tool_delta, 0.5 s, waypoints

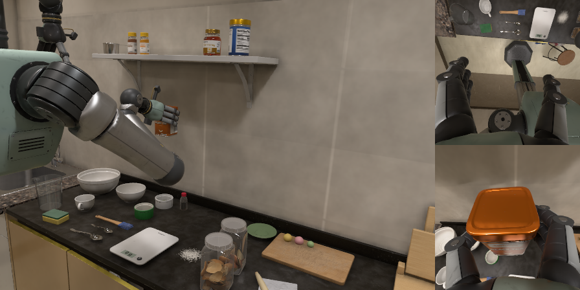R -200 210 1319, 40 39 83, 90 0 -43, 68, tips 0 -45 145, 23 39 146, 0 40 146, -23 40 146. L -565 25 1164, 0 100 0, 85 0 -53, 126, tips 0 76 145, 23 -74 147, 0 -74 147, -23 -74 147. Camera 1488, 1 23 97, 100 -4 0

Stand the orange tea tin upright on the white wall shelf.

R675508416492500503486t500528494i500483497m500484497r500484497 L500500500500500500500
